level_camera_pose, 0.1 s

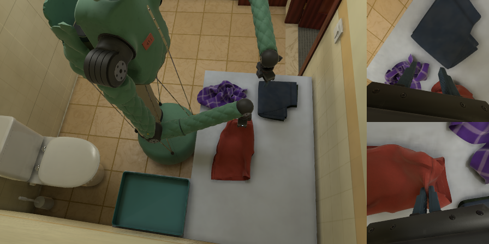R 162 1475 593, 0 100 -1, 15 1 99, 6. L 286 1363 796, 0 100 0, 38 0 -93, 50. Base. Camera 1547, -10 92 38, 99 11 0
R541869398500600499515501599006 L572841449500600500538500407050 B500500500

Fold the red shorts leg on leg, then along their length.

R540863394500600499515501599006
